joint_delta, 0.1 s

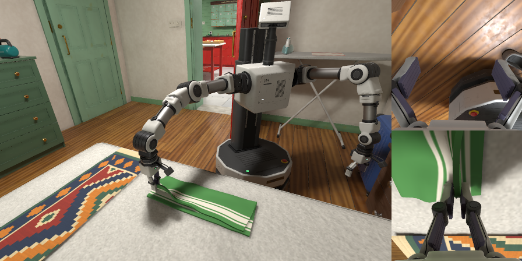R joints 111 59 37 -20 -71 -88, 441 -785 556, -6 6 -100, 63 -77 -9, 8. L joints 107 0 90 0 -17 0, 563 248 407, 0 0 -100, 0 -100 0, 96. Torso joints 325. Camera 1101 -828 1122, -85 29 -45, 33 94 -3

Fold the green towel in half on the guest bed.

R470492455533511482540 L500501501501501499500
